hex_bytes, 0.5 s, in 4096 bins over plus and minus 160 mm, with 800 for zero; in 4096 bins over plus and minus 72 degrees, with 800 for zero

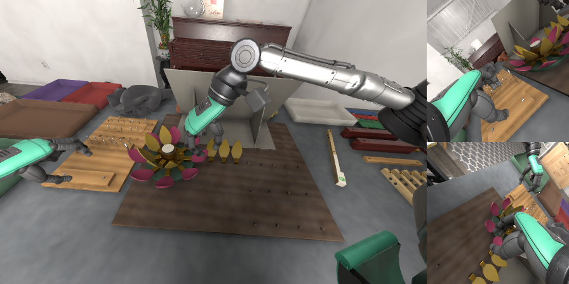R 3 277 253, 21 98 5, -95 22 -22, 24, tips 15 27 124, 24 66 125, 6 67 125, -10 40 66, -21 39 59. L -347 332 226, 15 91 39, -33 42 -84, 58, tips 15 -10 124, 24 -84 125, 6 -83 126, -10 -41 66, -21 -39 60. Base. Camera 428, 4 70 71, 100 -6 0

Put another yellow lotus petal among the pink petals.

7A771584F7FE884A30C0F800800800800800800800800800800800800800800800800800800800800800631800800800800800800800800800800800800800800800800800800
